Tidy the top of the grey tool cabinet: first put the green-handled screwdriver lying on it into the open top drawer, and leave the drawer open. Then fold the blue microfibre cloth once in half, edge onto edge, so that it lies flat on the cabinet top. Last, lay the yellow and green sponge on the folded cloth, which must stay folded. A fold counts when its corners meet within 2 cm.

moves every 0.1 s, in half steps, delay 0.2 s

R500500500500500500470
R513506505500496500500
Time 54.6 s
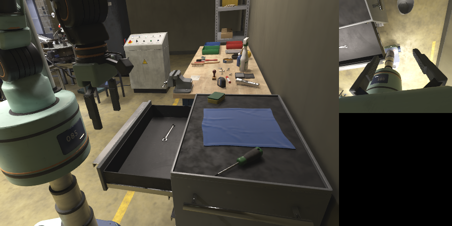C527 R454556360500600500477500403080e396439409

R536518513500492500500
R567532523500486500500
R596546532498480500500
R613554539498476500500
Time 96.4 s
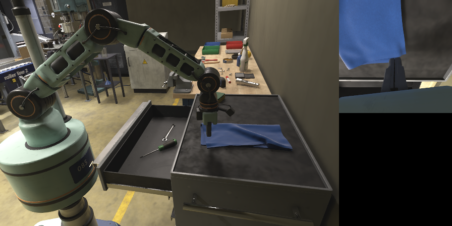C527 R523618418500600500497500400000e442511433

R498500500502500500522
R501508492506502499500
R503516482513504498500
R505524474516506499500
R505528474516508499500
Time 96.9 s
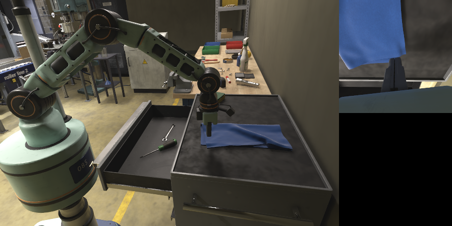C527 R523618418500600501497501400000e443511433

R503530482512506500500
R502530490
R499528496
R498526500
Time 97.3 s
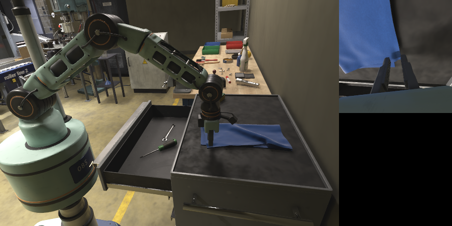C527 R524622415500600509493509401022e444514426

R498520500
hold
hold
R498506500500500500500
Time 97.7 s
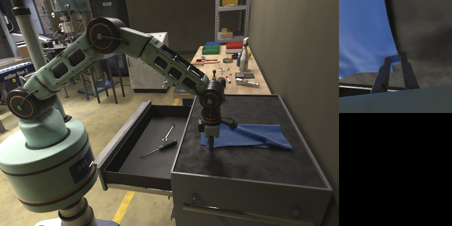C527 R524626414501599510493510401022e446516425

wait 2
R498508500500500500490
R498512500500500500490
R498512500500500500490
R498510498498500502493
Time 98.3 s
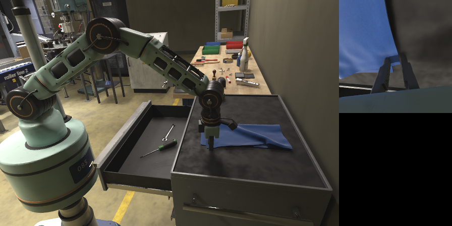C527 R524626414501599511493511401022e445516425

R498506498498500502494
R500502500
R500486500500500500500
R501470504
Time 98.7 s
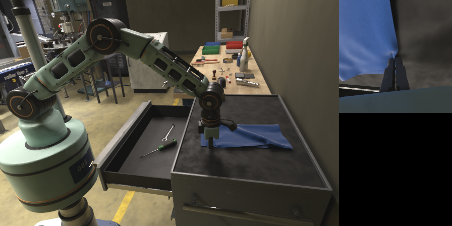C527 R524627414501599511493511401003e446517425

R500454508
R500446512
R502460511
hold
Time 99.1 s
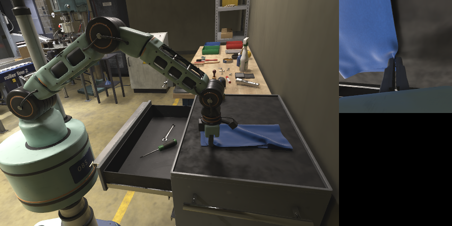C527 R524624414501599511493511401003e445515425

hold
hold
R500498502
hold
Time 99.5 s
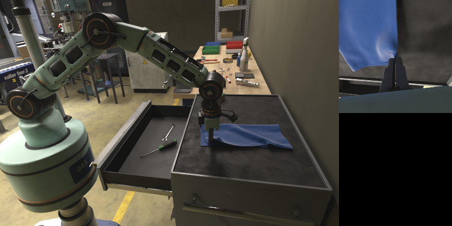C527 R524619416501599511493511401003e443513426

R500496502
R504480511504502499500
R510458524508504500500
R514438535513504498500
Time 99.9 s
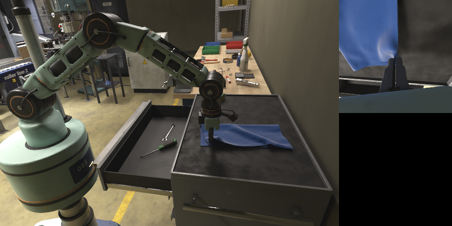C527 R525619416501599511493511401003e443513426

R513426541513504498500
R508422542514504499500
R499426538514504499500
R486464518516504499500
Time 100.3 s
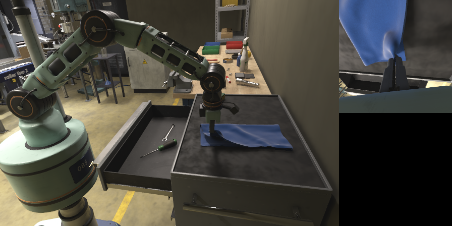C527 R526611421502599516491516402003e442510426

R475506493516504499500
R468546474514504499500
R467566469513504498500
R470574476511504498500e506514471
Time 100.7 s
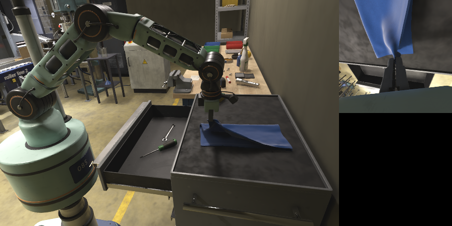C527 R525604424503597523489524403003e439506424

R472578485508502500500
R479574492
R484562497
R490542500
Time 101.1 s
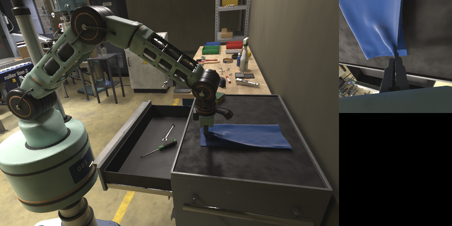C527 R521615420504595530487530405003e439508419

hold
hold
hold
hold
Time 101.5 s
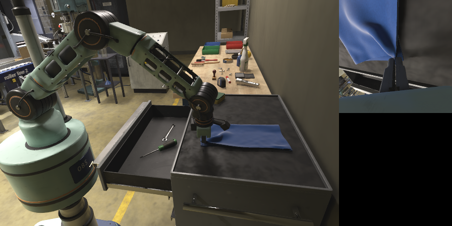C527 R519623420504595530487531406003e441511418

R498498500500500500515
hold
hold
hold
R500500500
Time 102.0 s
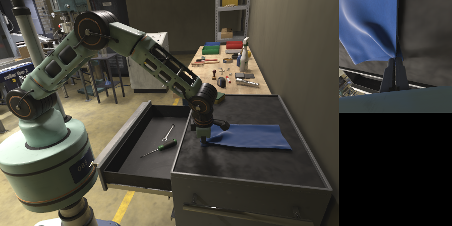C527 R518623420504595530487531406004e441511418

hold
R499490496
R497470485
R500456492494500501500
R505454515482500501500
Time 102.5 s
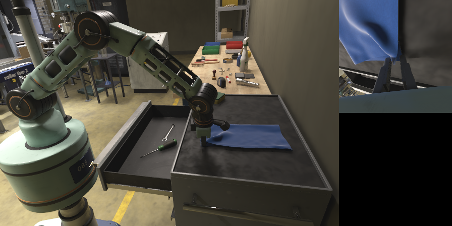C527 R518623420504595530487531406018e441511418

R513466551471500503500
R518476577462500505500
R522486588460498505500
R524490590458498504500
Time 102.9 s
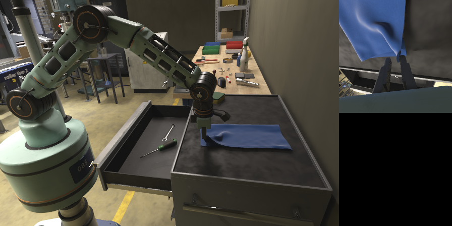C527 R519617423503598521487521403018e439507423

R523492586462498505500
R519492575467500504500
R514492556475500503500
hold
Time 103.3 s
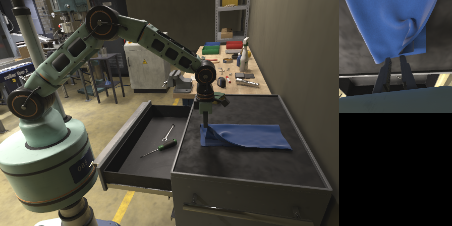C527 R523615436500600500488500401018e441508441

hold
hold
hold
hold
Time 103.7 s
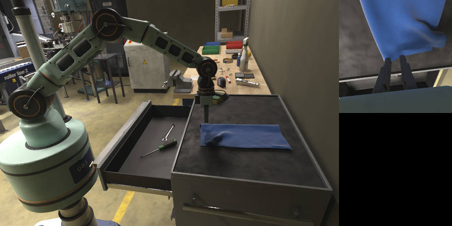C527 R524614442499600491488491401018e441511450

hold
R500512500
R500526500
R500536502
R498540502
R497538504
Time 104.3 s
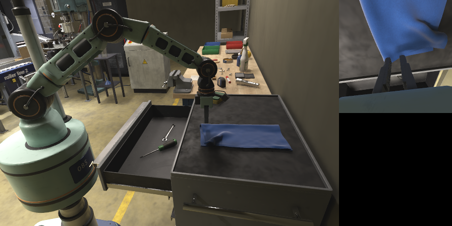C527 R525616442499600491488491401018e442512450

R499534506
R500524510
R499514514
R501504518
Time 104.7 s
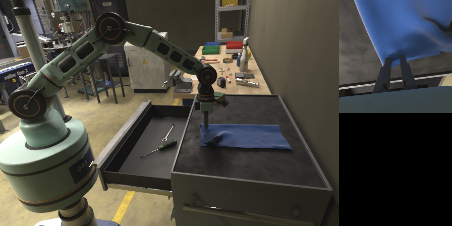C527 R524622442499600491488491401018e444515451

R501500518
R501498518
R499498518
hold
